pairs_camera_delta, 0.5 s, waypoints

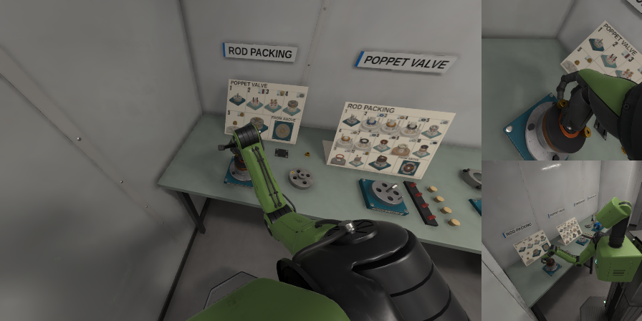R -15 -23 716, 0 65 76, -16 -75 64, 1, tips 8 35 107, 27 56 107, 7 45 69, -10 42 62. Base. Head -26 49. Camera 629, 0 -66 -75

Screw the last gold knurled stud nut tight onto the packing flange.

position x=+0 y=+0 z=+1 grip=-1 thumb thumb_x=+10 thumb_y=+7 thumb_z=-5 index index_x=-5 index_y=-6 index_z=-3 middle middle_x=+0 middle_y=+0 middle_z=+0 ring ring_x=+0 ring_y=+0 ring_z=-1 | base forward=+0 left=+0 turn_left=+0.0
